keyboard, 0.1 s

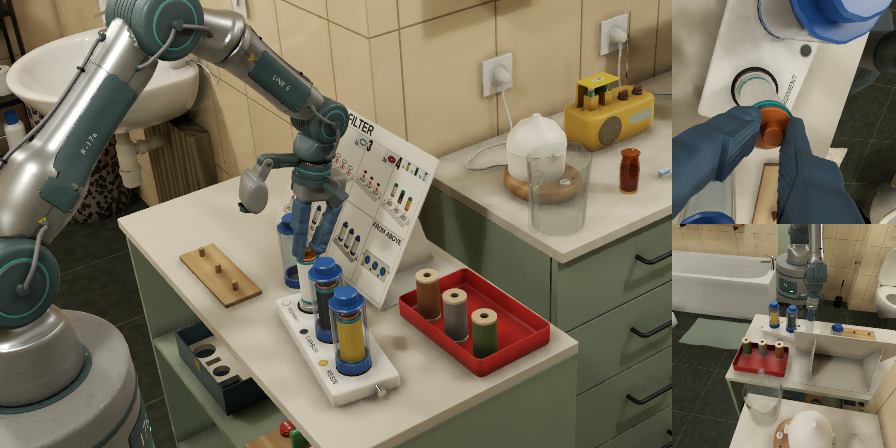R -151 904 1483, -23 97 -11, -87 -26 -43, 19. Base. Camera 1838, -5 50 86, 100 10 0

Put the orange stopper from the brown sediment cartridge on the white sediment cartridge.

> z9
